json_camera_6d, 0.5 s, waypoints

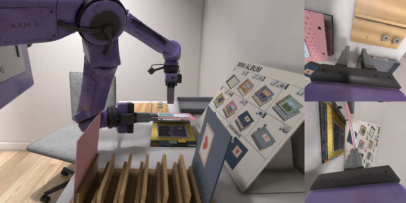R 4 53 680, 95 2 31, 4 -100 -6, 1. L 81 -10 906, 0 95 30, 3 -30 95, 36. Base. Camera 348, 0 -95 -30
{"right": {"position": [0.004, 0.053, 0.680], "rotation": [-0.310, -0.070, 0.948, 0.037, -0.997, -0.062], "gripper": 0.001}, "left": {"position": [0.081, -0.010, 0.906], "rotation": [-1.000, -0.007, 0.027, 0.027, -0.303, 0.953], "gripper": 0.036}, "base": [0.000, 0.000, 0.000]}

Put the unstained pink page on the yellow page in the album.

{"right": {"position": [0.005, 0.059, 0.682], "rotation": [-0.311, -0.071, 0.948, 0.038, -0.997, -0.062], "gripper": 0.000}, "left": {"position": [0.081, -0.010, 0.906], "rotation": [-1.000, -0.007, 0.026, 0.027, -0.303, 0.953], "gripper": 0.036}, "base": [0.000, 0.000, 0.000]}
